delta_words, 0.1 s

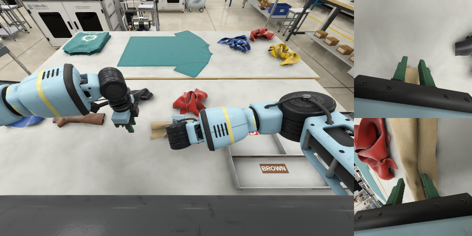R 5 510 354, 0 74 67, -1 67 -74, 40. L -180 453 312, 0 100 0, -1 0 100, 26. Base. Head 0 52. Camera 1361, 0 79 62, 100 0 0

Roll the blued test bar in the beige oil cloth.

R right 1 near 4 tipnear 6 tipright 1 open 2 L right 0 E500500
